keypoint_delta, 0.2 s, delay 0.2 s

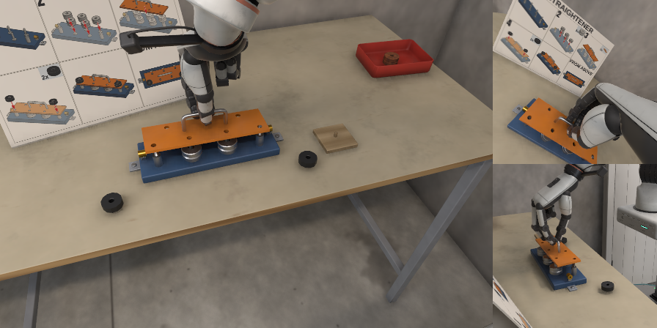R -78 405 525, 1 100 -2, -27 2 96, 0, tips 21 56 176, 35 76 178, 9 77 178, -14 61 79, -31 59 72. Camera 507, 0 72 70, 100 0 0

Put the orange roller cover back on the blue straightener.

R500502499t503527489i497488495m499487493r500500500l501500501
